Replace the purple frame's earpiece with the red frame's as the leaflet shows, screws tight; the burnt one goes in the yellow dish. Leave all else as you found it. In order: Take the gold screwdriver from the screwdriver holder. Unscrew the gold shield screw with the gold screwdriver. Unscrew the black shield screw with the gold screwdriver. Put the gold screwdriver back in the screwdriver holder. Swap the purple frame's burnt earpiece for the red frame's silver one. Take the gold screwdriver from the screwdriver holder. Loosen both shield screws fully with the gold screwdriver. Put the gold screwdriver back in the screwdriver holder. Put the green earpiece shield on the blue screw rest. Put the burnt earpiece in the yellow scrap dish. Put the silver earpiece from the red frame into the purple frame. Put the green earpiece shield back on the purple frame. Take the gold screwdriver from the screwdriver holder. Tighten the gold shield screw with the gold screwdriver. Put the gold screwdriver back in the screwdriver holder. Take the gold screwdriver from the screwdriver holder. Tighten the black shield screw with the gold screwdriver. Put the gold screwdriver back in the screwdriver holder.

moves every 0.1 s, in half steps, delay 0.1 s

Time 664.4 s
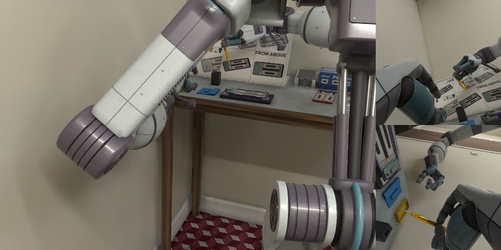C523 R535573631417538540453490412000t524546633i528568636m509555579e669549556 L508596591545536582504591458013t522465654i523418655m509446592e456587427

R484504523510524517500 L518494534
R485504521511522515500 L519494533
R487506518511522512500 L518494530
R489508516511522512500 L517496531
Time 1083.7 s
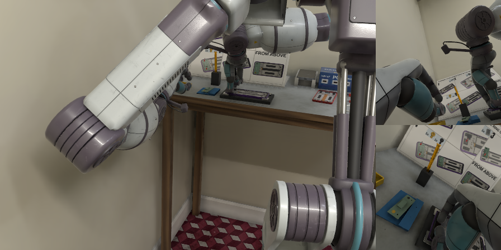C523 R544611602500600501536499593000t524544633i527574635m509554593e648538564 L502598586545536582504591458000t522455654i525429655m509445593e452582425

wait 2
Rt500501500i500498499m500500499
Rm500500496
hold
Rt501501499m500500496
R500506500m500500497
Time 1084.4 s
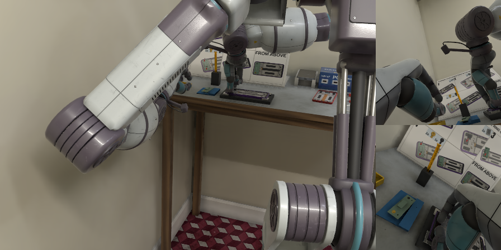C523 R544611602500600501536499593000t524544633i527573635m509554589e648538564 L502598586545536582504591458000t522455654i525429655m509445593e452582425

hold
R499504502
hold
R499504502499500502500
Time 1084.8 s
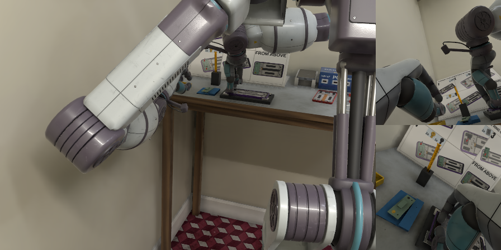C523 R544611602500600501536499593000t524543632i527573635m509554586e648538564 L502598586545536582504591458000t522455654i525429655m509445593e452582425

hold
hold
hold
R500502500
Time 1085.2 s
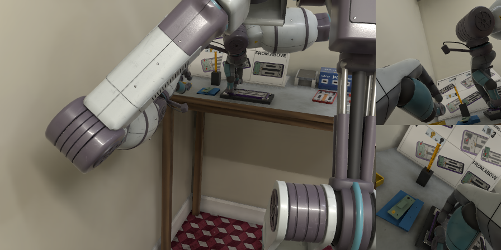C523 R544611602499600501536500593000t524543632i527573635m509554586e648538564 L502598586545536582504591458000t522455654i525429655m509445593e452582425

hold
hold
hold
hold
hold
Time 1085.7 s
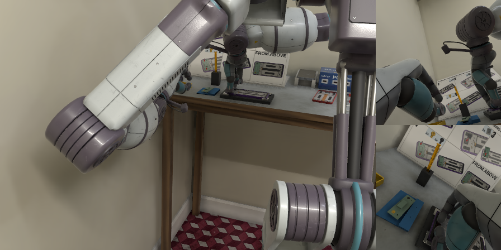C523 R544611602499600501536500593000t524543632i527573635m509554586e648538564 L502598586545536582504591458000t522455654i525429655m509445593e452582425

R499500502
hold
R500498500m500500499
hold
hold
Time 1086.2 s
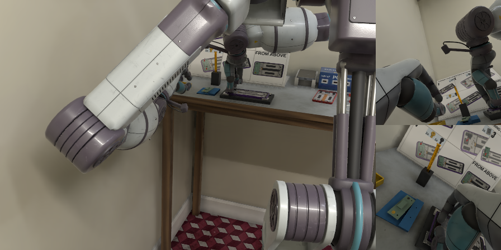C523 R544611602499600501536500593000t524543633i527573635m509554586e648538564 L502598586545536582504591458000t522455654i525429655m509445593e452582425

Rt500502500
hold
hold
R502502501
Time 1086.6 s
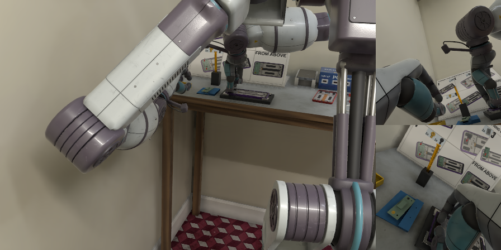C523 R544610602500600501536500593000t524543633i527573635m509554586e648538564 L502598586545536582504591458000t522455654i525429655m509445593e452582425

R502504501
R500506500
hold
hold
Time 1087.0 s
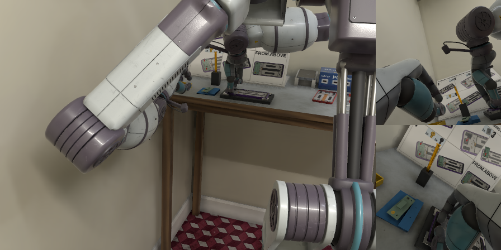C523 R544611602499600501536500593000t524543633i527573635m509554586e648538564 L502598586545536582504591458000t522455654i525429655m509445593e452582425

hold
R498506499
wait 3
Rt501503499i501497499m500500499
Rm500500497
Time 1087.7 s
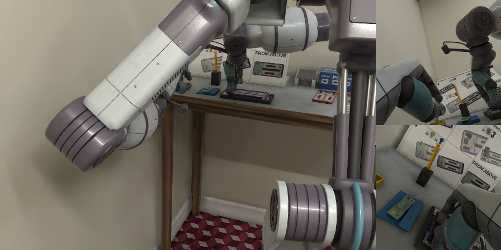C523 R544611602499600501536499593000t524543633i527573635m509554586e648538564 L502598586545536582504591458000t522455654i525429655m509445593e452582425

hold
Ri500497499m500501497
R498506499498500499500
hold
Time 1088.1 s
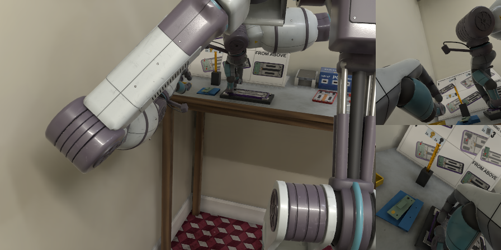C523 R544611602499600501536499593000t524544633i527573635m509555582e648538564 L502598586545536582504591458000t522455654i525429655m509445593e452582425

hold
R500504500
R500502500
hold
hold
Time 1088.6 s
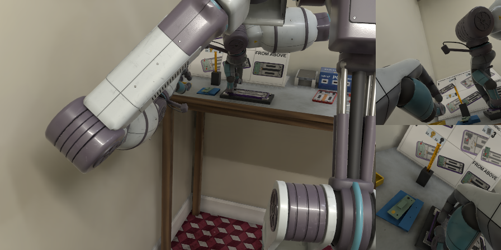C523 R544611602500600500536500593000t524544633i527573635m509556581e648538564 L502598586545536582504591458000t522455654i525429655m509445593e452582425

R500500500
R500498500
hold
Ri500498499
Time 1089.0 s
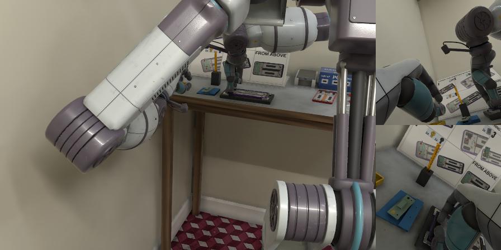C523 R544611602500600500536500593000t524543633i527573635m509556581e648538564 L502598586545536582504591458000t522455654i525429655m509445593e452582425

Rt500502499m500499501
Rm500499502
Rm500499503
hold
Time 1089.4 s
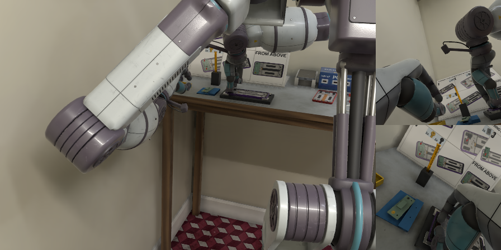C523 R544610602500600500536500593000t524543633i527573635m509555582e648538564 L502598586545536582504591458000t522455654i525429655m509445593e452582425

hold
R500498500
hold
R500498500
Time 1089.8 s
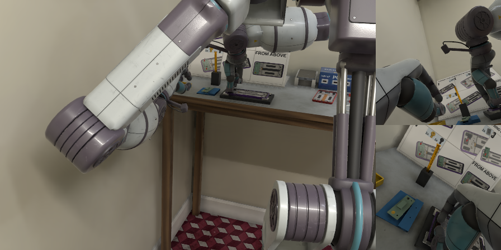C523 R544610602500600500536500593000t524543633i527573635m509554585e648538564 L502598586545536582504591458000t522455654i525429655m509445593e452582425

R500498500
hold
R500498500
hold
hold
